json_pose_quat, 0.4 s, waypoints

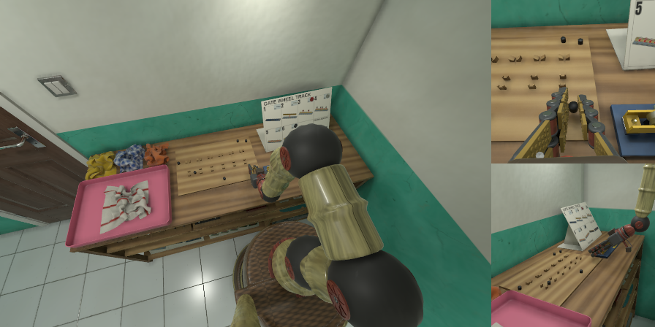R 516 11 60, 79 2 -62, 3 -100 -1, 14. Base. Camera 41 175 931, 50 -13 -85, -25 -97 0
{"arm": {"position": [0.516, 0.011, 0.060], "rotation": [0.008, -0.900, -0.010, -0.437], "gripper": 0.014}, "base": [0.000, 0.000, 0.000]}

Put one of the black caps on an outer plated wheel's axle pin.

{"arm": {"position": [0.519, 0.004, 0.101], "rotation": [0.001, -0.935, -0.004, -0.356], "gripper": 0.010}}
